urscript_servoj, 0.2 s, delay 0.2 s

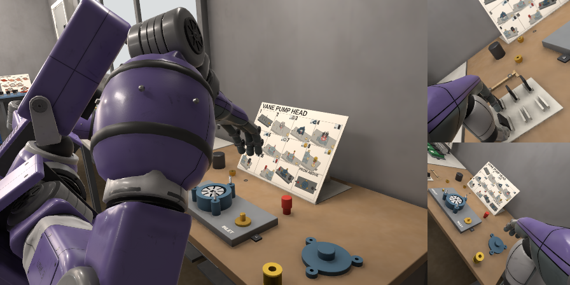R joints 151 86 -61 122 -66 101 -158, 331 -300 324, 0 -1 -100, 91 42 -1, 96, tips 16 -32 111, 21 125 112, 4 125 113, -13 126 109. L joints 76 108 -60 114 81 -36 23, 420 477 48, 0 0 -100, -100 -9 0, 17, tips 15 -24 124, 15 -70 125, 6 -43 74, -10 -40 66. Torso joints 357. Base. Camera 104 -717 517, 44 85 -30, 87 -48 -7
servoj([2.6293, 1.4959, -1.0687, 2.1364, -1.1489, 1.7598, -2.7659]) # right
rq_move(0) # right
set_thumb([0.016, -0.032, 0.111]) # right
set_index([0.021, 0.125, 0.112]) # right
set_middle([0.004, 0.125, 0.113]) # right
set_ring([-0.013, 0.126, 0.109]) # right
servoj([1.3181, 1.8829, -1.0488, 1.9965, 1.4206, -0.6333, 0.4082]) # left
rq_move(209) # left
set_thumb([0.015, -0.024, 0.124]) # left
set_index([0.015, -0.070, 0.125]) # left
set_middle([0.006, -0.043, 0.074]) # left
set_ring([-0.010, -0.040, 0.066]) # left
set_torso([0.357])
set_base([0.000, 0.000, 0.0000])

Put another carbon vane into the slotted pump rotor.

set_thumb([0.015, -0.032, 0.111]) # right
set_index([0.021, 0.125, 0.111]) # right
set_middle([0.004, 0.126, 0.113]) # right
rq_move(232) # left
set_thumb([0.015, -0.031, 0.124]) # left
set_index([0.015, -0.064, 0.125]) # left
